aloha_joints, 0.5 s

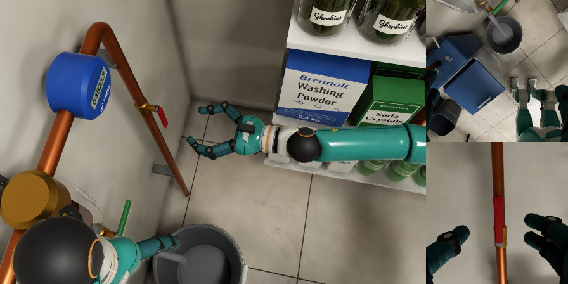R joints 95 39 -57 81 11 -21 -34, 751 78 769, 74 65 -18, -66 75 -1, 61, tips 0 -40 145, 12 38 146, -12 38 146. L joints 166 81 -97 78 -63 115 -56, 518 319 1033, 0 0 -100, 0 -100 0, 126, tips 0 75 145, 12 -74 147, -12 -74 147. Torso joints 244. Camera 406 205 1636, 32 -14 -94, -54 -84 -6
[2.891, 1.406, -1.695, 1.367, -1.104, 2.011, -0.972, 1.00, 0.000, 0.075, 0.145, 0.012, -0.074, 0.147, -0.012, -0.074, 0.147, 1.656, 0.672, -1.003, 1.413, 0.190, -0.372, -0.596, 0.49, 0.000, -0.040, 0.145, 0.012, 0.038, 0.146, -0.012, 0.038, 0.146, 0.244]

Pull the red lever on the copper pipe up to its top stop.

[2.891, 1.406, -1.696, 1.367, -1.104, 2.011, -0.972, 1.00, 0.000, 0.075, 0.145, 0.012, -0.074, 0.147, -0.012, -0.074, 0.147, 1.692, 0.614, -1.018, 1.303, 0.196, -0.330, -0.603, 0.40, 0.000, -0.034, 0.145, 0.012, 0.033, 0.146, -0.012, 0.033, 0.146, 0.245]
